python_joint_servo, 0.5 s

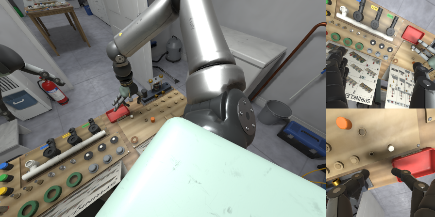R joints -48 134 27 112 -53 15 91, 485 -349 98, 0 0 -100, 58 82 0, 43, tips 0 -32 144, 23 102 129, 0 29 146, -23 103 129. L joints 133 -14 -121 57 -83 57 -118, 557 -67 363, 0 0 -100, 0 -100 0, 126, tips 0 76 145, 23 -74 147, 0 -74 147, -23 -74 147. Torso joints 729. Camera 96 -66 621, 33 -52 -79, -84 -54 0
right.servo_j([-0.835, 2.339, 0.469, 1.958, -0.919, 0.264, 1.581])
right.gripper.move(0.043)
right.move_thumb(0.000, -0.032, 0.144)
right.move_index(0.023, 0.102, 0.129)
right.move_middle(0.000, 0.029, 0.146)
right.move_ring(-0.023, 0.103, 0.129)
left.servo_j([2.328, -0.242, -2.117, 0.987, -1.450, 1.000, -2.068])
left.gripper.move(0.126)
left.move_thumb(0.000, 0.076, 0.145)
left.move_index(0.023, -0.074, 0.147)
left.move_middle(0.000, -0.074, 0.147)
left.move_ring(-0.023, -0.074, 0.147)
torso.move(0.729)

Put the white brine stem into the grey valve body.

right.servo_j([-0.866, 2.412, 0.467, 1.999, -0.850, 0.237, 1.308])
right.move_thumb(0.000, -0.031, 0.145)
right.move_ring(-0.023, 0.102, 0.129)
